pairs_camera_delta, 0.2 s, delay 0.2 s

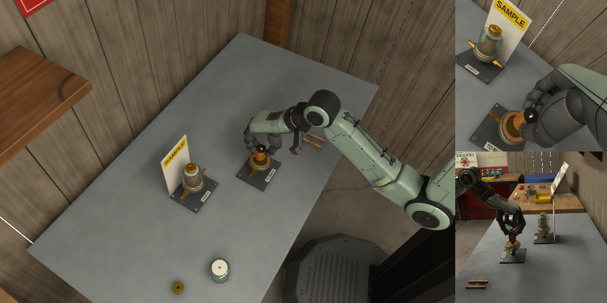R 99 -7 1047, -2 57 82, -86 -42 28, 22, tips 19 36 149, 30 77 150, 8 76 150, -13 52 67. Camera 974, 0 -57 -82

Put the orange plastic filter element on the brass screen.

position x=+1 y=+2 z=+2 rotation rx=+0.0 ry=-0.6 rz=+0.4 grip=-15 thumb thumb_x=+1 thumb_y=+9 thumb_z=-2 index index_x=-1 index_y=-7 index_z=-2 middle middle_x=+1 middle_y=-3 middle_z=-1 ring ring_x=+0 ring_y=+0 ring_z=+0
